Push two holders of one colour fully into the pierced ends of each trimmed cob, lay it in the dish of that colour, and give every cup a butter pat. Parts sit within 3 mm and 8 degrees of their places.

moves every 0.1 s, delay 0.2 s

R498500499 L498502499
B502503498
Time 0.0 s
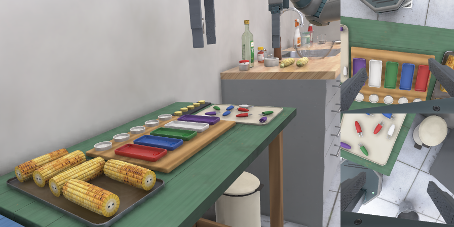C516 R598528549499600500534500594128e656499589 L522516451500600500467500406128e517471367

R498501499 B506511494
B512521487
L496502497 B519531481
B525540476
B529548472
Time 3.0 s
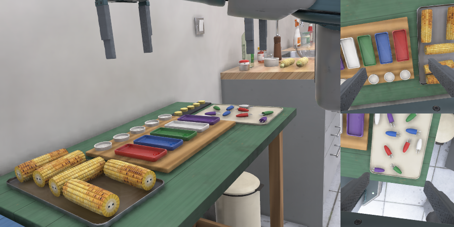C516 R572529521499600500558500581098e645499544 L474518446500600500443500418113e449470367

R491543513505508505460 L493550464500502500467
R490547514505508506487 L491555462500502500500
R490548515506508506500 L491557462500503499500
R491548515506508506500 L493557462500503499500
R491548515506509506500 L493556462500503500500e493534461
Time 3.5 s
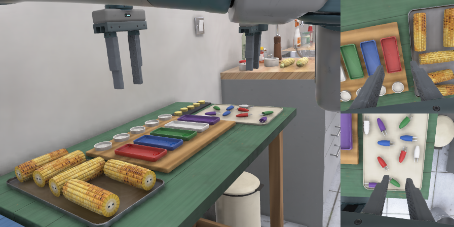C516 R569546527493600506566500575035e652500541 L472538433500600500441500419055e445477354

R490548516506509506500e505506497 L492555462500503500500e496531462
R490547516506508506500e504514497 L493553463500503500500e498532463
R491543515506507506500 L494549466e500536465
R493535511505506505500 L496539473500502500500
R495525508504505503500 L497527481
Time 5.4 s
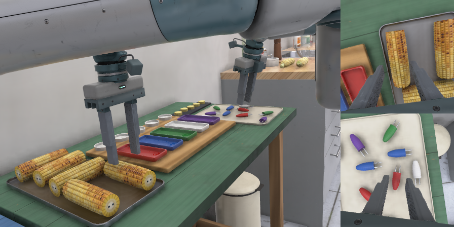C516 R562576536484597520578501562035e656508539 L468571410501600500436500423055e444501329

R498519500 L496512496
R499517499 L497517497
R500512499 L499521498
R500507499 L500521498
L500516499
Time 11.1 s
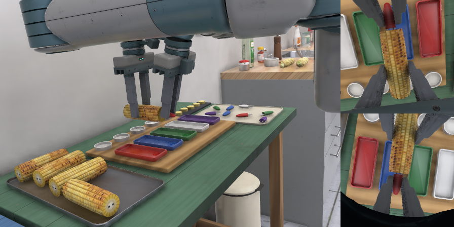C516 R492561457476596516557500582018e547501520 L473562469500600501443501418044e453496386

R501497500500501501500
R506497496498501499500
R507497496
R505498497499500499500
hold
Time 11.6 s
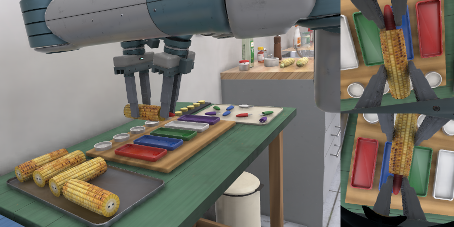C516 R492561457477596516557501582018e547501520 L473562469500600501443501418044e453495386

R501498499
hold
R501498499500500500515
hold
hold
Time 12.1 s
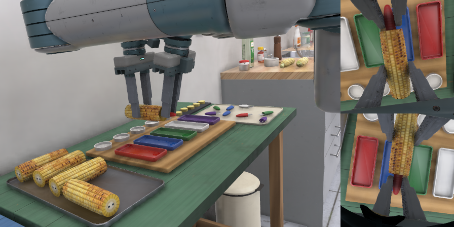C516 R493561457478596515557501582019e547501520 L474562469501600500443501418044e453496386

hold
R502499498
R507499494
R514500489500501500500
R526502485500504500500e498500498
R539504487500510500500e500491500 L501498499500498500500
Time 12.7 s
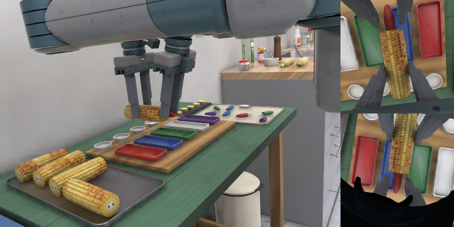C516 R494560456478596515557501582033e547501520 L473563469501600500443501418044e453496386

R553505501500525500500e507477506 L501499499500492500500
R563507518500540500504e517475515 L502499498500482500500
R564508539500553499500e530473522 L503499497500465500500
R560510553500560499497e544486531 L504499496500450500500
R553511561500564499500 L505499496500439500500
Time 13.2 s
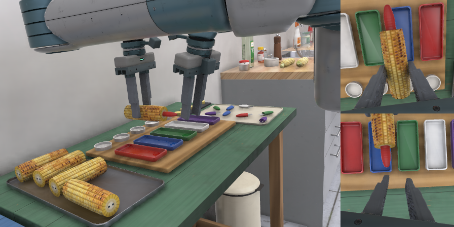C516 R511562455481596520576501565037e548495521 L473563469501600500451501413044e453496386

R549513563500564499500 L505500496500435500500
R546514562500563499500 L505500497500434500500
R545514561500562500500 L504500496500434500500
R545514560500562500500e576509524 L504499496500433500500
R545514559501562500500 L504499495500433500500
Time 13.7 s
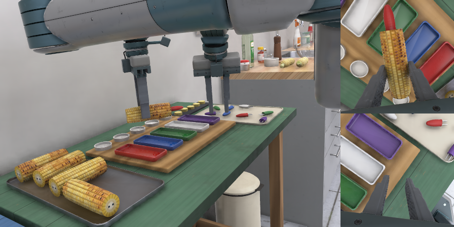C516 R534568481505597526597501477034e571495536 L475563468500600501535501406044e453496386

R543513557501561500500 L504498496500434500500
R542512554501560500500 L504497496500435500500
R536510544501550500500 L504498496500445500500
R526507533501537500500 L503499496500459500500
R515503518501522500500 L502499497500476500500
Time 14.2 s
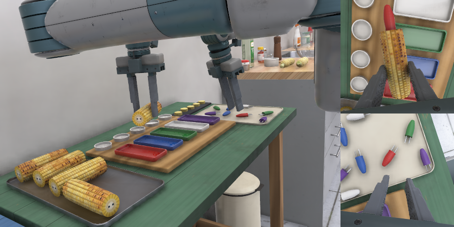C516 R549574504523597513547501412034e605499546 L477563467499600500595501470044e453498385

hold
L500499498501496500500
hold
hold
R500507499
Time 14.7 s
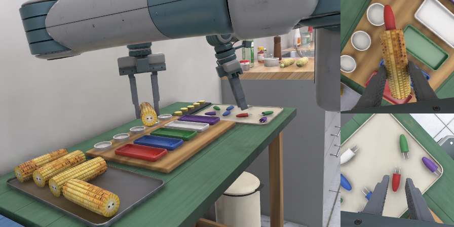C516 R557576516526597502504501400034e618500547 L478563466499600500598501518044e453498385

R500514500500500500490e497504500
R500519500e497506500
R500517499
R501512498
R501507498
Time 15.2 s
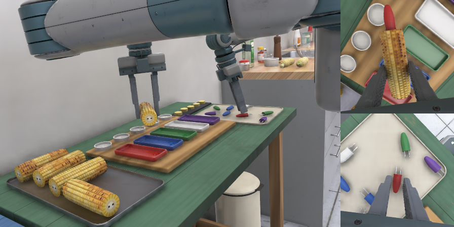C516 R557580517526596502504501400024e618501547 L478563466499600500598501518044e453498385

R500503499
R500501499500500500476
hold
hold
hold
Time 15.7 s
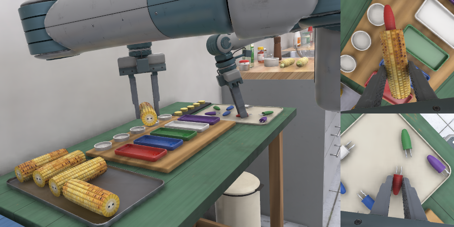C516 R557584517526596502505501400021e617502547 L478563466499600500598501518044e453498385

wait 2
R499492497500498501500 L501498499500494500500
R496483494500494501500 L501498498500487500500
R486470484500481500500 L502498497500474500500
R475461471500467499500 L503499496500463500500
R461456457501451499500e435479498 L503499496500456500500
R452456447501441500500e421477492 L503499497500455500500
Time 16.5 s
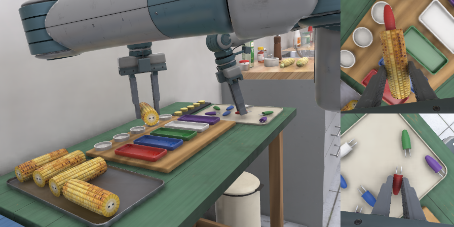C516 R556580515525597504513501401018e616501547 L478563466499600500595501532044e453498385

R448462441500435499500e414478485 L503498497501463500500
R447471438500433499500e416468479 L502498498501474500500
R448483438500433499500e420470473 L502498498500486500500
R448491438500432500500
R446496438499432500500
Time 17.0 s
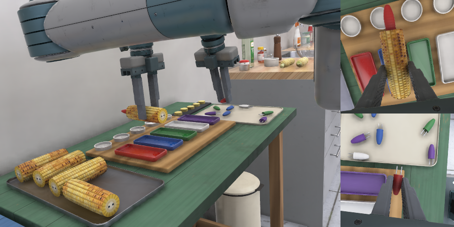C516 R537563493514596523584501445018e583491541 L479563465500600500561500579044e453499384

R445499438499433500500
R442500441499435500500e453499472
R442501447499439500500e462501475
R452501460499452501500e475500482
R467500473499467501500
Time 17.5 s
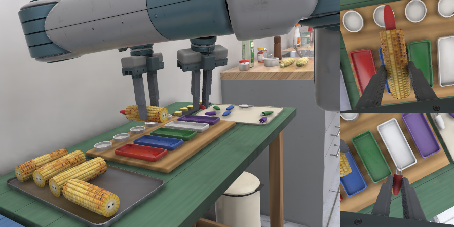C516 R515561466489596524590500543018e555485526 L479563465500600499557501582044e453499385

R482499486499482501500
R492499494500491501500
R497499498500496501500
hold
hold
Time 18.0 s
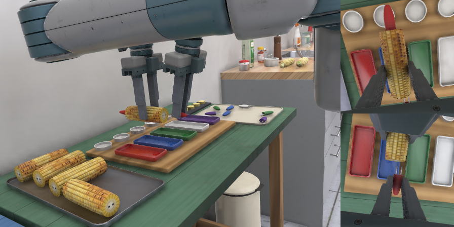C516 R501561454479597515559500580018e547484520 L479563465500600499557501582044e453499385

hold
hold
hold
R502500500
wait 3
R497497498
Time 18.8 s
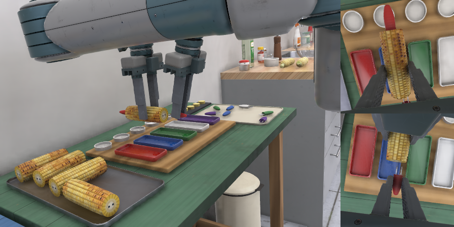C516 R500561454478596515557501582018e548485520 L479563465500600499557501582044e453499385

R493495497
R491496498
R493499500
R495502502
R497504501
R498504501
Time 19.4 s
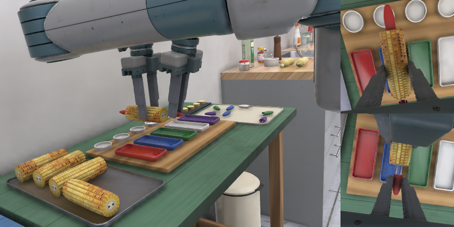C516 R498560454478596515558501582018e546484519 L479563465500600499557501582044e453499385

R497504502 L502498499500500500500
R493500505501500501500 L501499499
R489498509502500502500 L501498499
R487497510502501503500
R488498509503501504500
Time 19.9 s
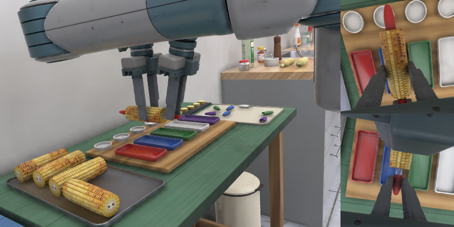C516 R496562455478596515557501582018e546485519 L479564465499600500557501582044e453499385

R491498507
R495498504502500502500
R502497499500500500500
R508496495498500498500
R508497495498500498500
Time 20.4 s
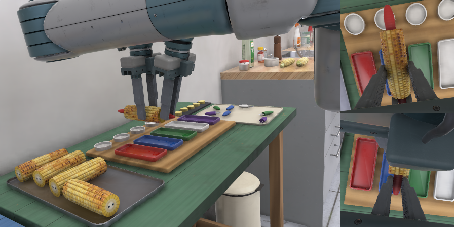C516 R492562457476596516558501582018e547485519 L478563466498600501557501582044e453499385

R506497496
hold
hold
hold
R502498498500500500515
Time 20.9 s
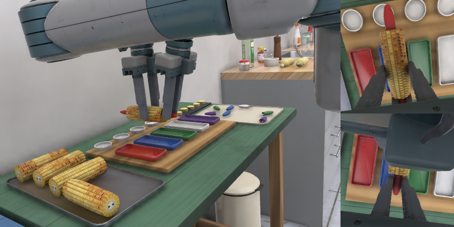C516 R494561456478596514558501582018e547485520 L480563465501600499557501582044e453499385

hold
R502498498
hold
R505499497500504500500
R511499493500511500500
R520498487500524500500 L501499499
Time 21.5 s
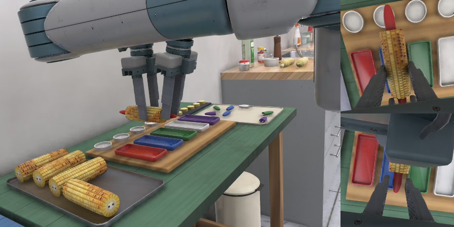C516 R494561456478596514558501582033e547485520 L479563465500600499557501582044e453499385

R528498481500538500500 L501501499
R535498479500550499500 L500503497
R538499478500557499500e476503477 L500506494
R538501484500560499504e483503483 L498509485
R537503497501562500500e495496495 L495511470
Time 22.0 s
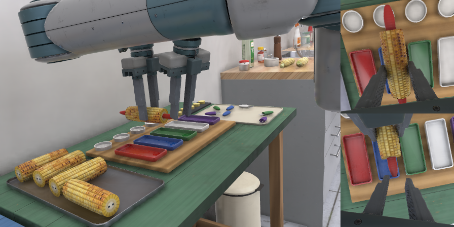C516 R502561451483596520581501559033e541486514 L479564465500600499557501582044e453500385

R537505512501564500500e511491511 L491511456
R539505524500565500497e526493524 L489511446
R541506530500565500500e539500536 L489511446
R542507533499565500500e549508541 L491508457
R542508534500565500500e556509542 L495506472
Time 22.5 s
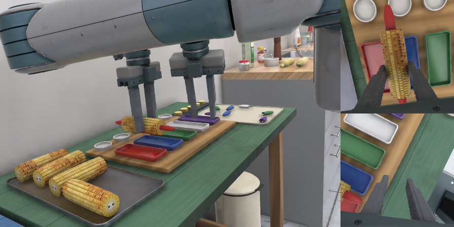C516 R520562451509596525592501462034e540483513 L477569452499600500557500582044e448503372

R541508533500564500500 L498506487
R540508533500564500500 L500507495
R538507533500564500500e579518539 L501505499e500500500
R537507533500564500500e585518534
R536507532500564499500e589514528 L501500500
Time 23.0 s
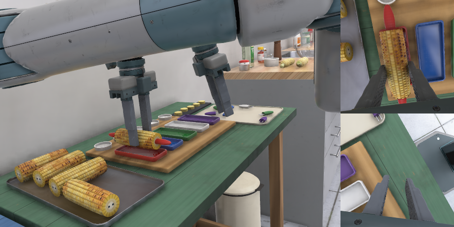C516 R536566466525597506520501402034e565487532 L474573439500600499557501582044e446505360

R535508532500564499500e592510521
R534509533500564500500e596508513
R534508533500564500500e598508506
R534508534500564500500e598507497
R533506534500564500500e595506489
